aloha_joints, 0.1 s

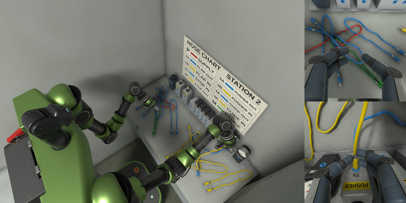R joints -5 37 71 -42 -104 -97, 688 -237 102, 5 0 -100, -1 100 0, 5, tips 0 -12 144, 12 9 146, -12 11 146. L joints 12 2 127 47 -108 86, 514 223 142, 47 0 -88, -8 -100 -4, 25, tips 0 21 145, 12 -21 147, -12 -21 147. Torso joints 607. Base. Camera 212 -380 1277, 22 48 -85, 83 -54 -10
[0.216, 0.034, 2.223, 0.817, -1.890, 1.506, 0.20, 0.000, 0.021, 0.145, 0.012, -0.021, 0.147, -0.012, -0.021, 0.147, -0.091, 0.653, 1.241, -0.728, -1.822, -1.687, 0.04, 0.000, -0.012, 0.144, 0.012, 0.009, 0.146, -0.012, 0.011, 0.146, 0.607, 0.000, 0.000, 0.000]

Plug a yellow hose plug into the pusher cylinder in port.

[0.216, 0.034, 2.224, 0.817, -1.891, 1.506, 0.20, 0.000, 0.022, 0.145, 0.012, -0.021, 0.147, -0.012, -0.021, 0.147, -0.092, 0.627, 1.282, -0.727, -1.800, -1.685, 0.00, 0.000, 0.014, 0.129, 0.012, -0.012, 0.135, -0.012, -0.010, 0.135, 0.607, 0.000, 0.000, 0.000]
